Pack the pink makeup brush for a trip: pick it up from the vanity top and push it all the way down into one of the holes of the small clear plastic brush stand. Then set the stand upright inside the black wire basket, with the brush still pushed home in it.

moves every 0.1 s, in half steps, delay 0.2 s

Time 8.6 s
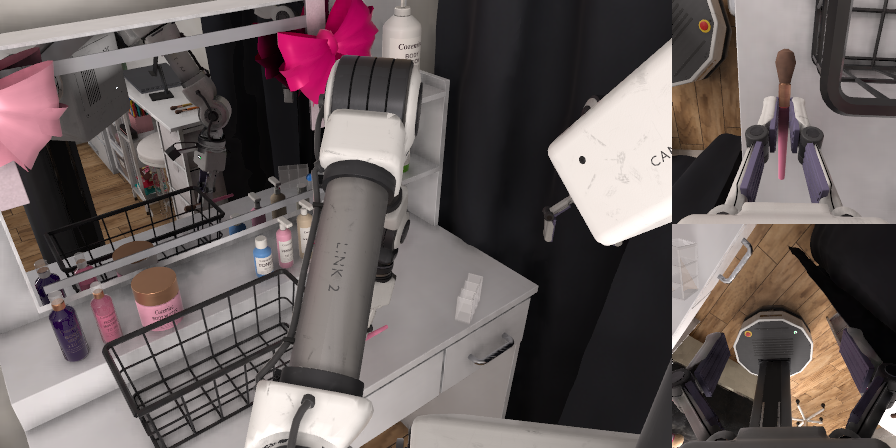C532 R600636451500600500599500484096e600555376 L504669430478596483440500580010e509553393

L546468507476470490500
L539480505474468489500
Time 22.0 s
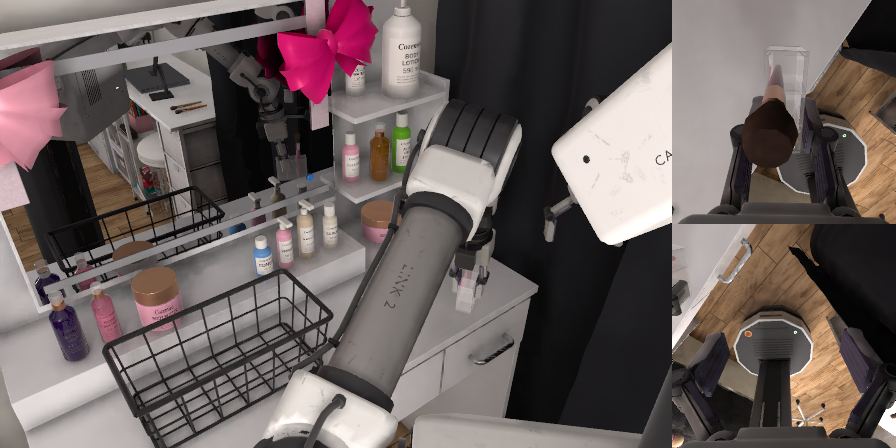C532 R600637451500600500599500484096e600555376 L557667461509598516590499457029e534566392

L435414475504508488500
L430410473501512493500
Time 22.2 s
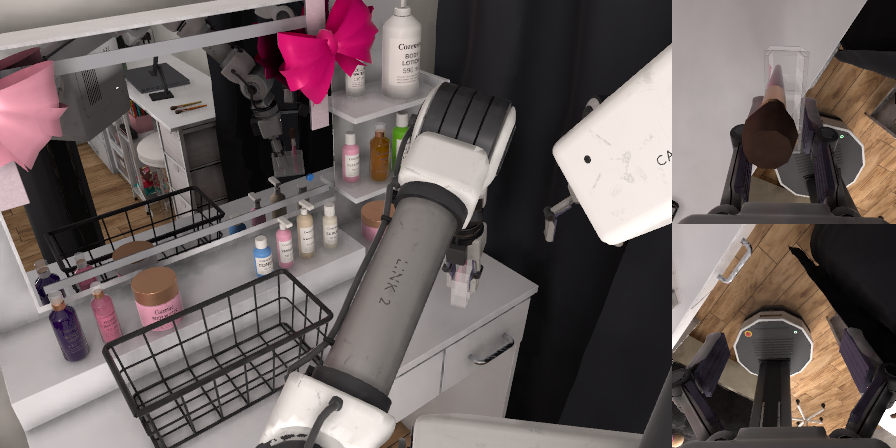C532 R600636451500600500599500484096e600555376 L553662459514597518590495457029e532561390

L423414471499516498500
L416424470498516501500
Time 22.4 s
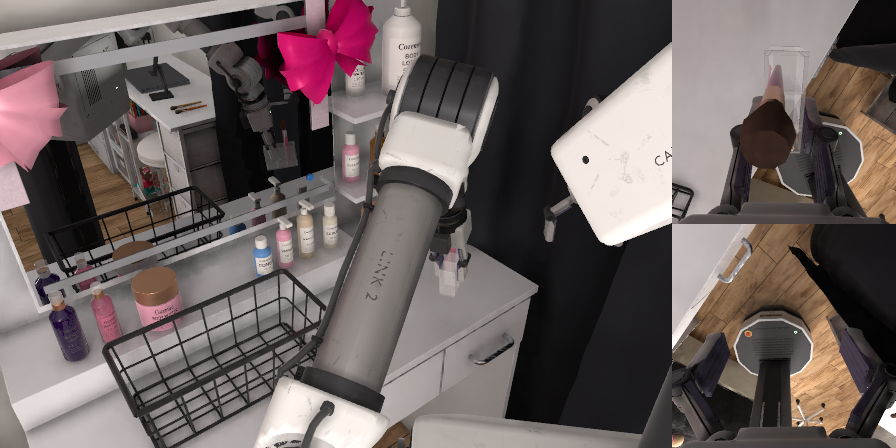C532 R600636451500600500599500484096e600555376 L546653457518596519588492454029e526552387

L406442465499518503500
L396462463499518503500
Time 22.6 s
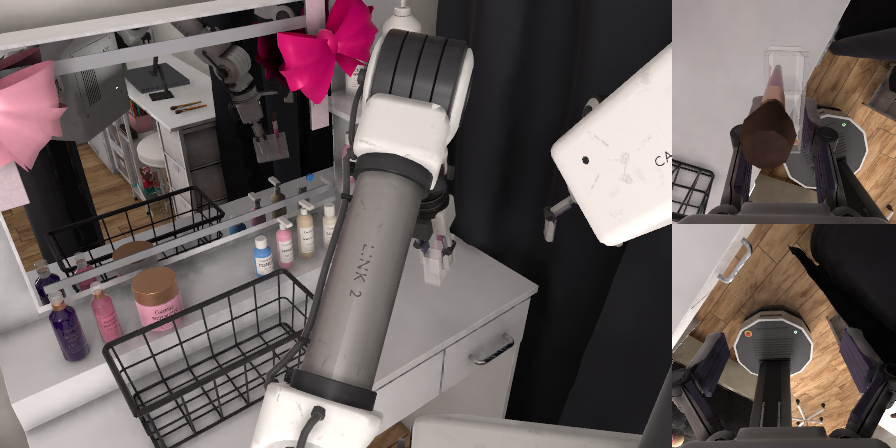C532 R600636451500600500599500484096e600555376 L538645455520596518586491449029e519545384

L391480463499518503500
L391492461499516503500
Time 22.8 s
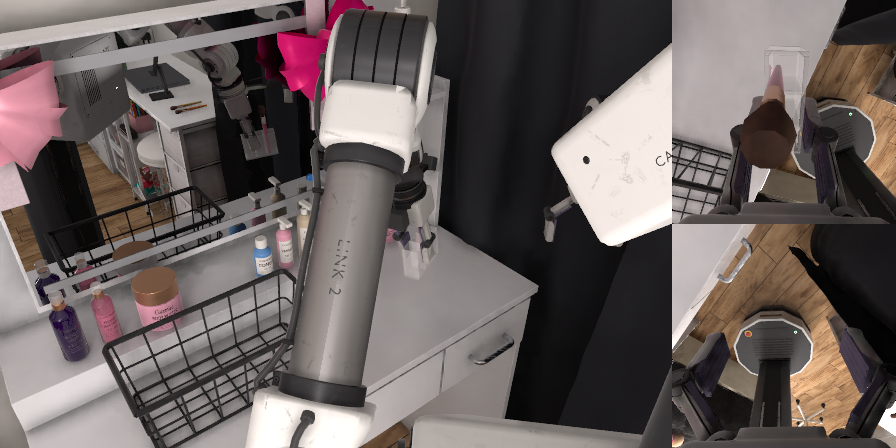C532 R600636451500600500599500484096e600555376 L528640451521596517582491444029e510539381

L390496459499516503500
L388498460499518503500
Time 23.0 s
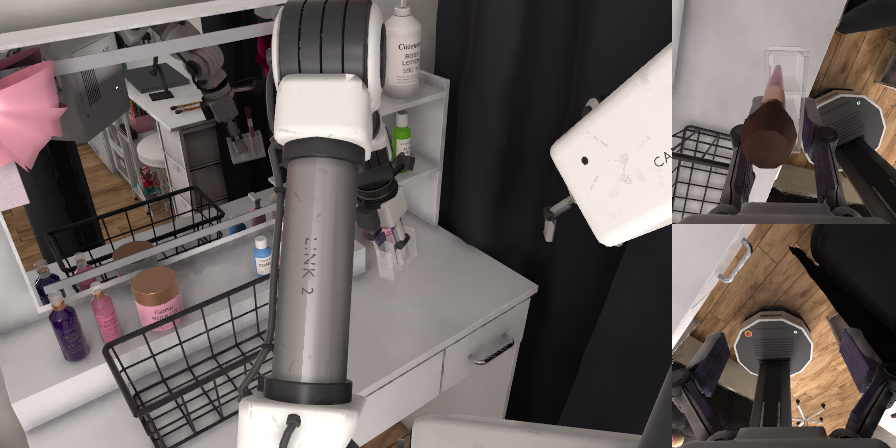C532 R600636451500600500599500484096e600555376 L517638448522596515579491439029e498536379

L388498460499518503500
L388498460499516503500
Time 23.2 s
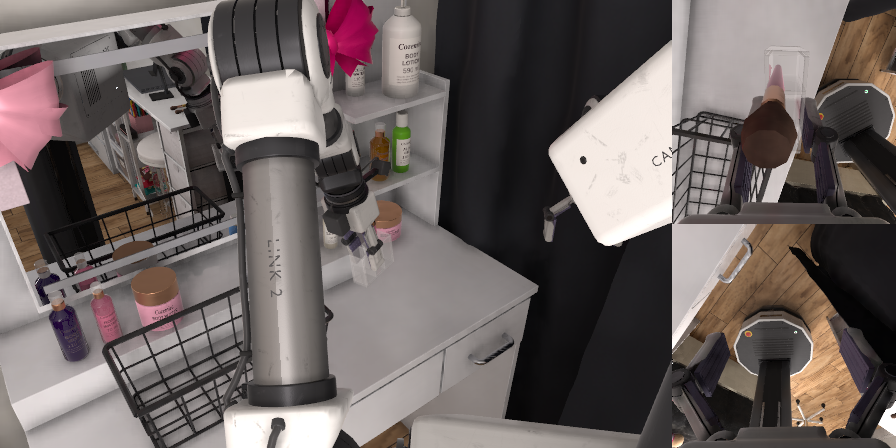C532 R600636451500600500599500484096e600555376 L506638444524596514575491435029e485534377

L388498460500516504500
L390500459500516504500
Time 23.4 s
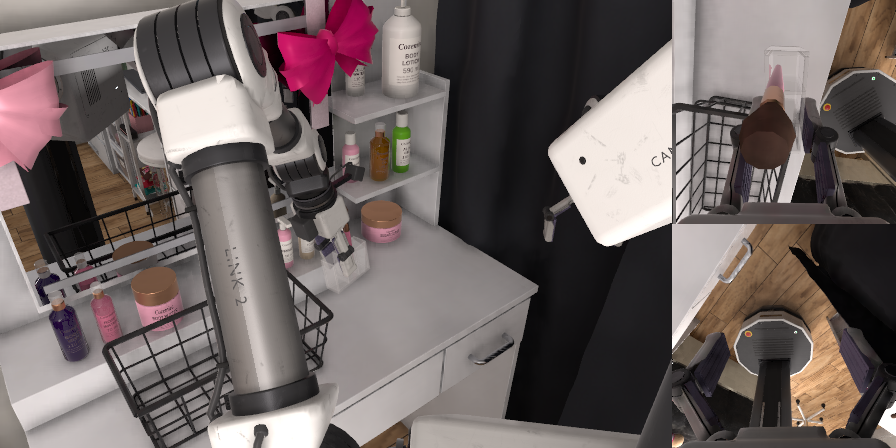C532 R600636451500600500599500484096e600555376 L495638440525596512571491430029e471535375

L398508462500516504500
L406518467500514506500
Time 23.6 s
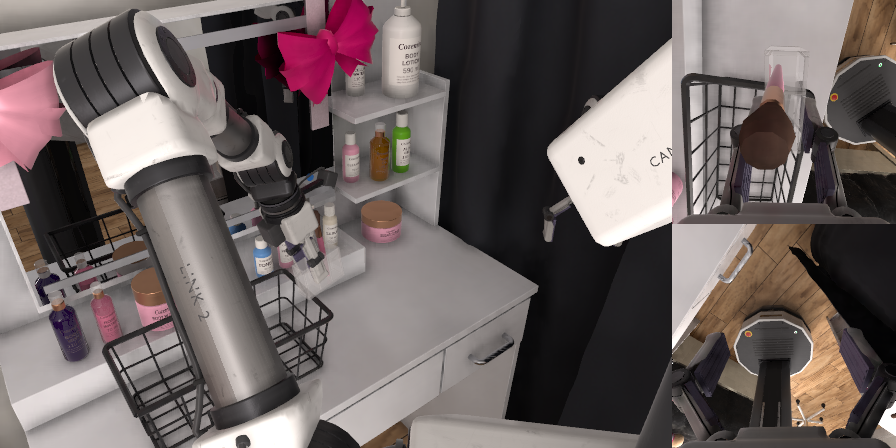C532 R600636451500600500599500484096e600555376 L484638437525596511567491426029e456538370

L427538474499512509500
L446556479500508511500
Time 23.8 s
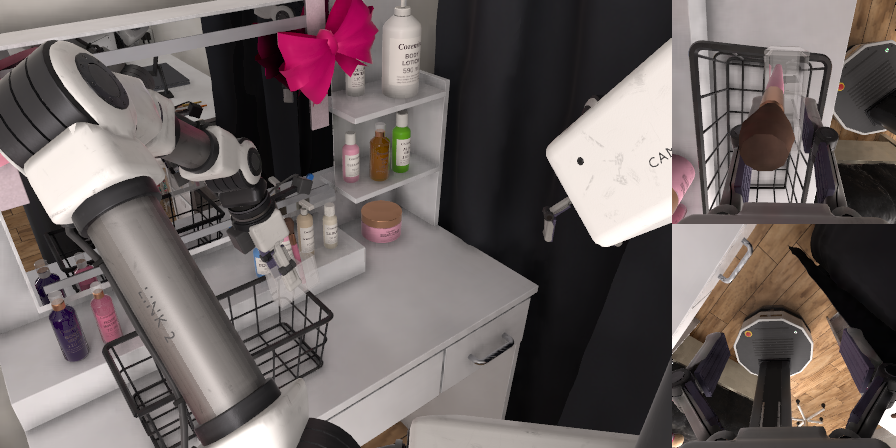C532 R600636451500600500599500484096e600555376 L474639433526596510562491422029e442543365

L466580486500504511500
L482594492501502513500
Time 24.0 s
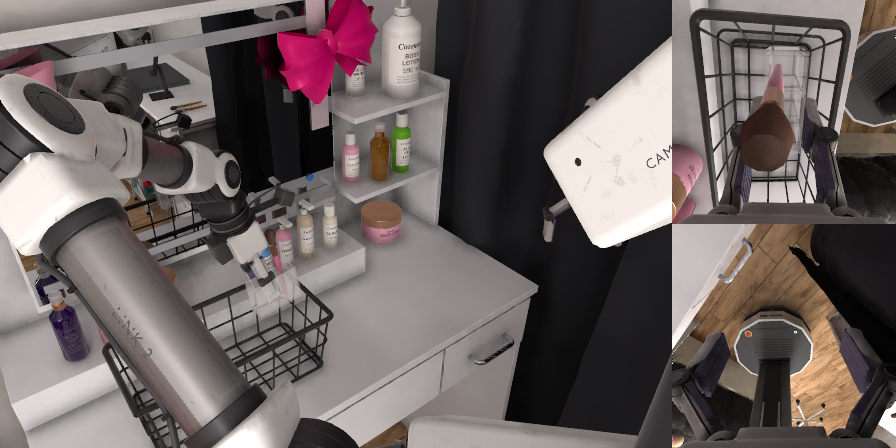C532 R600636451500600500599500484096e600556376 L467644431524597509559493420029e433548362

L491600495501500513500
L497594497503500512500
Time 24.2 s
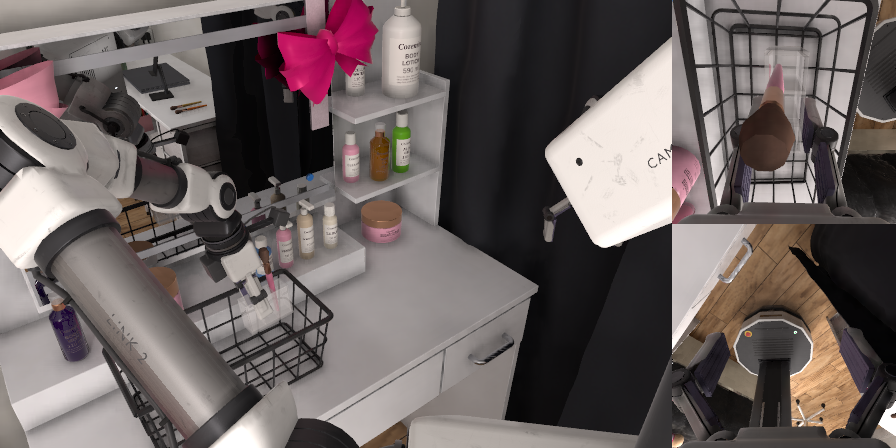C532 R600636451500600500599500484096e600556376 L464653430521597509559495419029e429553364

L498570496501500508500
L498546496
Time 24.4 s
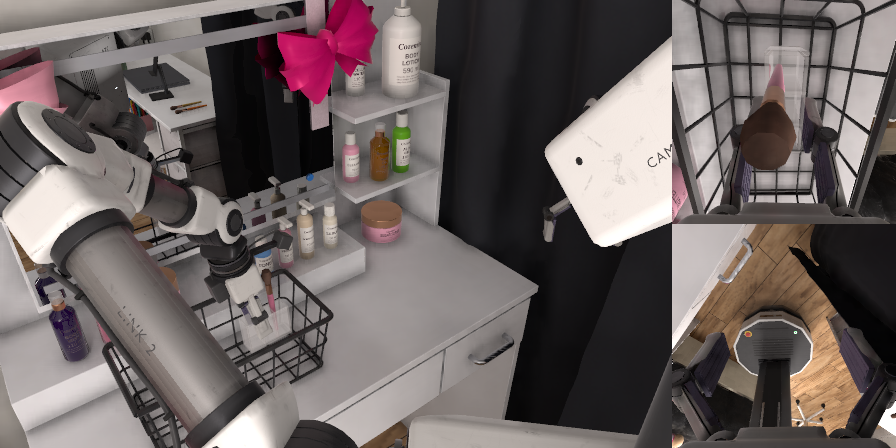C532 R600636451500600500599500484096e600556376 L463663430517598509559497419029e431556369

L498530496502500504500
L500522496
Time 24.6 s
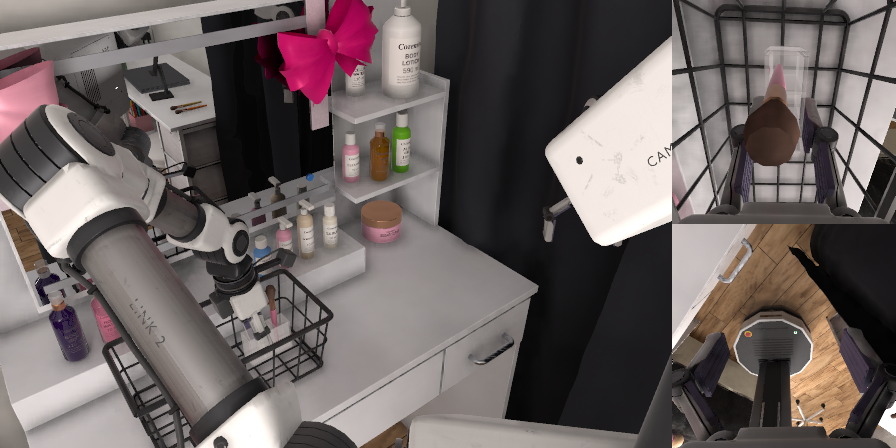C532 R600637452500600500599500484096e600555376 L463670430515598509559499419029e432559374

hold
L501502497
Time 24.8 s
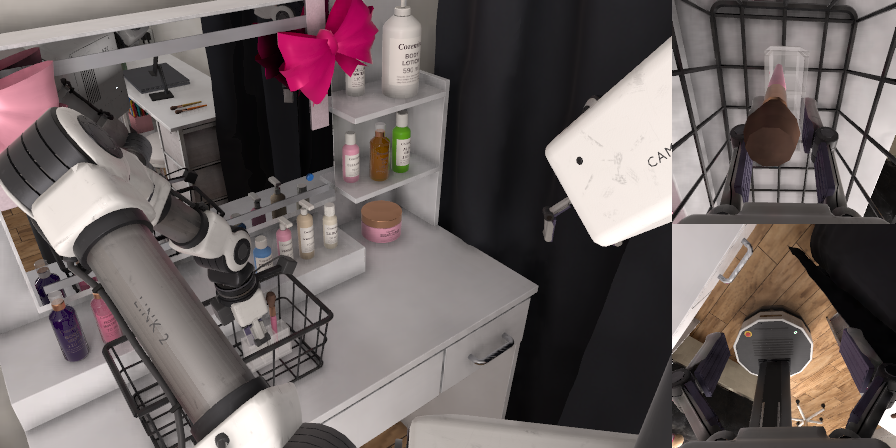C532 R600636451500600500599500484096e600555376 L463673430514599509559500419029e433560376

hold
hold
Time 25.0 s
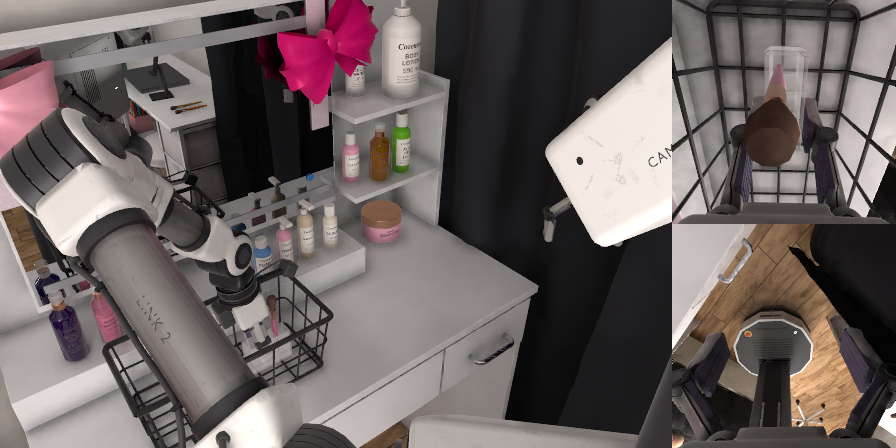C532 R600636451500600500599500484096e600555376 L463674430514599510559500419029e434561377

L500500496500500500515
hold
hold
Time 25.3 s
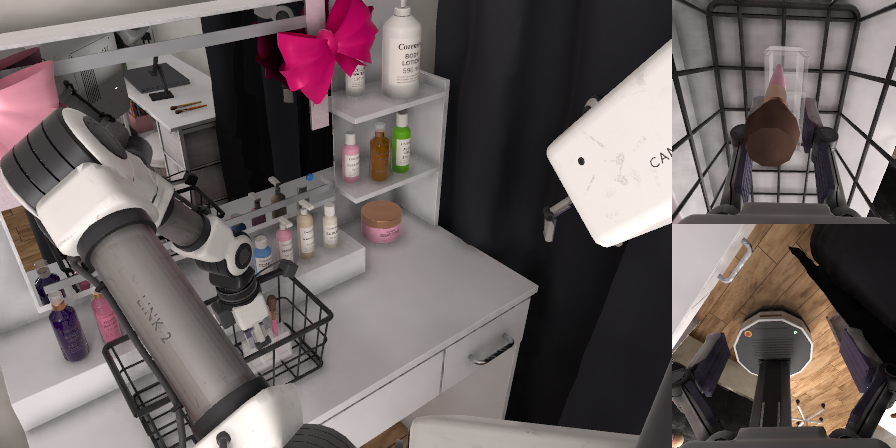C532 R600636451500600500599500484096e600555376 L463674430514599510559500419029e434561377

hold
L501488497500500500508
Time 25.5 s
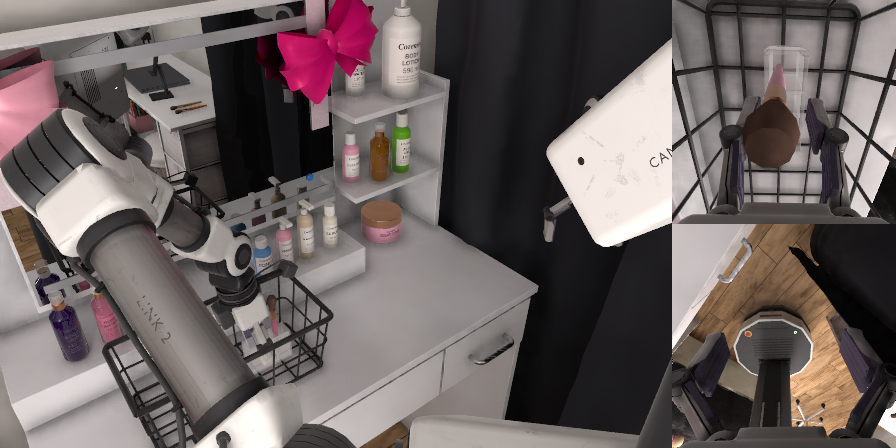C532 R600636451500600500599500484096e600556376 L463674430514599509559500419044e434561377

L498476496
L495452493
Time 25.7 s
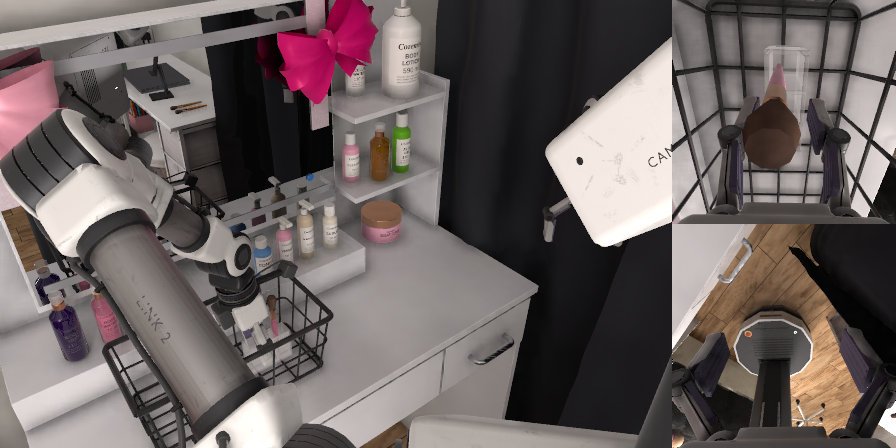C532 R600636451500600500599500484096e600556376 L463674430514599509559500419044e434561377

L494424490
L494402492
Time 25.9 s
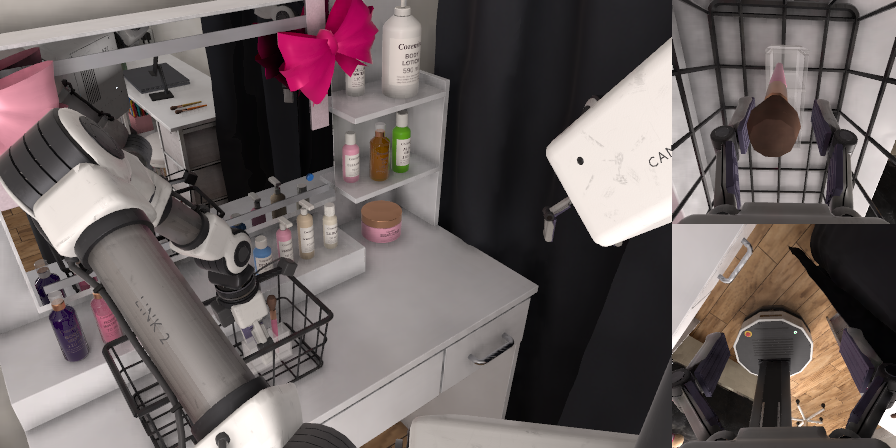C532 R600636451500600500599500484096e600555376 L463672430514599509559499419052e433561376

L497394493
L498394494
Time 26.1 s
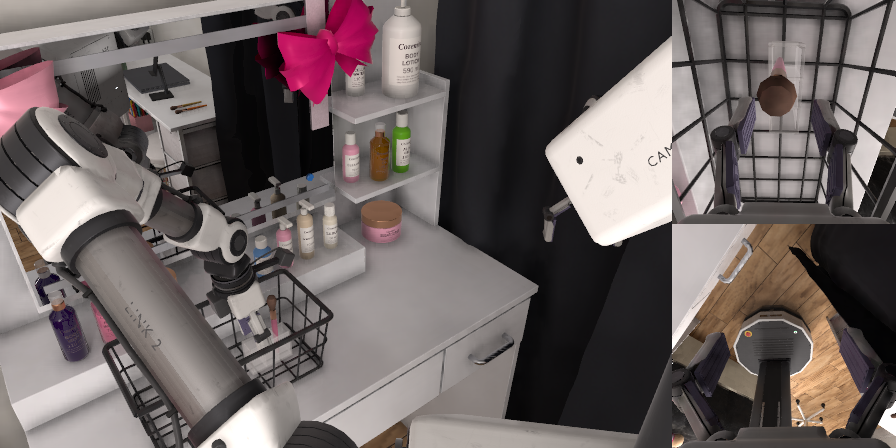C532 R600636451500600500599500484096e600555376 L462665430514599510559500419052e430558371

L498394496
L501410497
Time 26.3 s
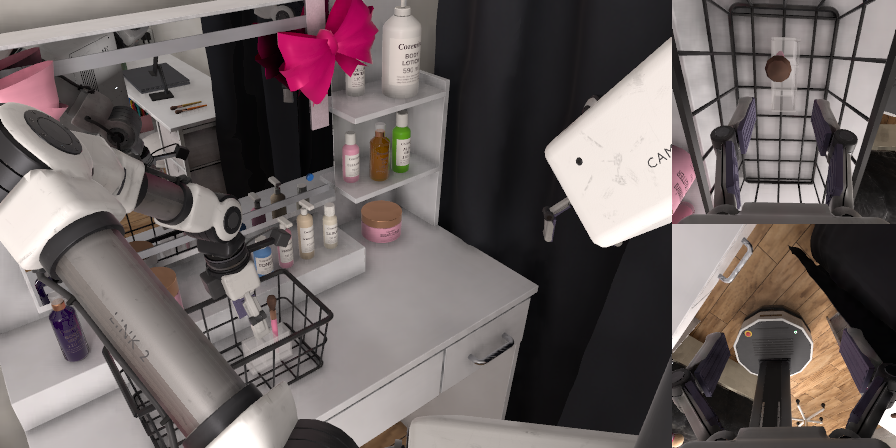C532 R600636451500600500599500484096e600555376 L461655429514599510559500419052e429555365

L501436497
L501462497
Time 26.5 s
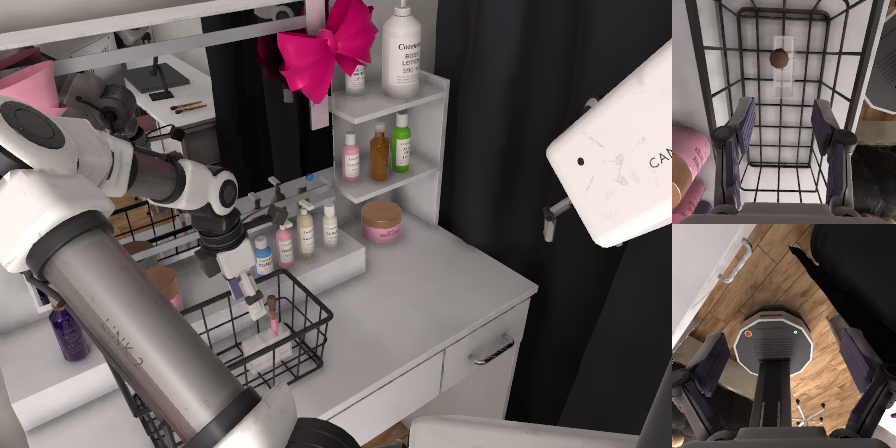C532 R600636451500600500599500484096e600556376 L461644429514599510559500419052e429551360

hold
hold
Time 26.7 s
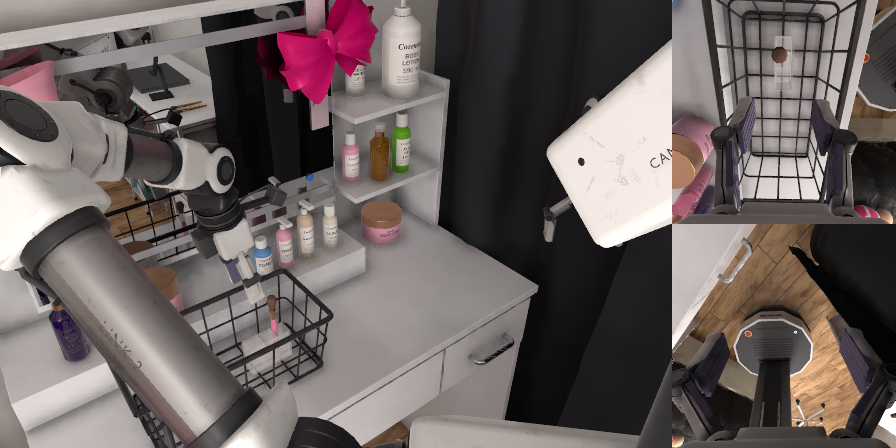C532 R600636451500600500599500484096e600556376 L461637429514599510559500419052e430547356

hold
hold
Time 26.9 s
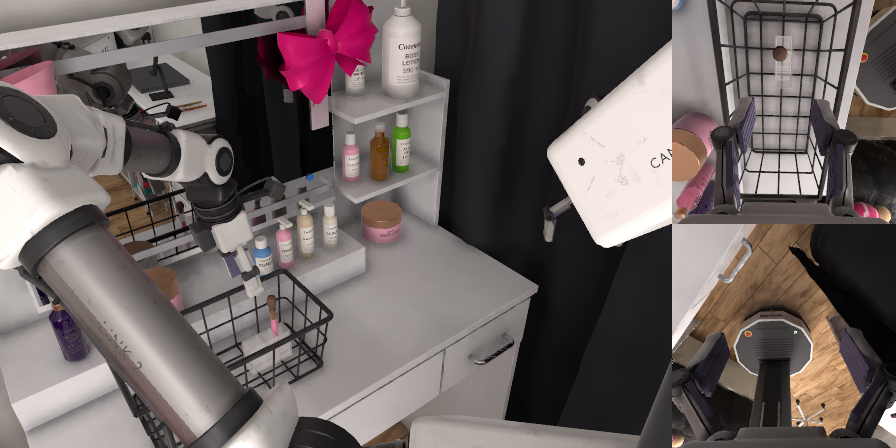C532 R600636451500600500599500484096e600556376 L461635429514599509559500419052e430547356

hold
hold
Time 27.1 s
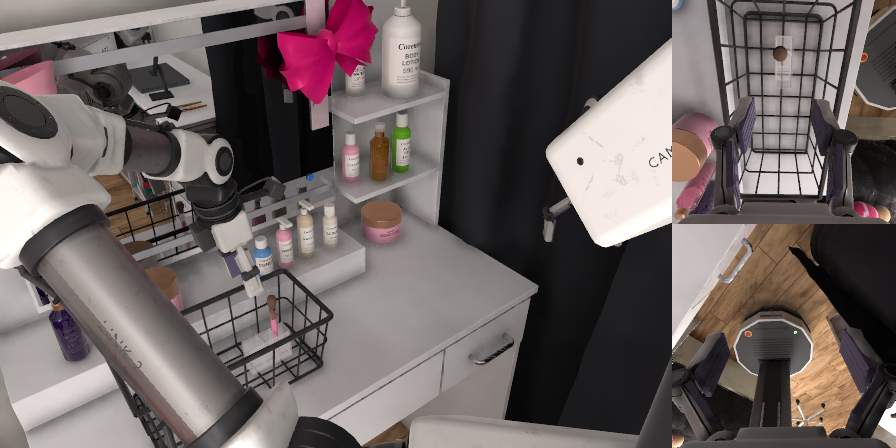C532 R600636451500600500599500484096e600556376 L461636429514599509559499419052e430547356

L503498497
hold
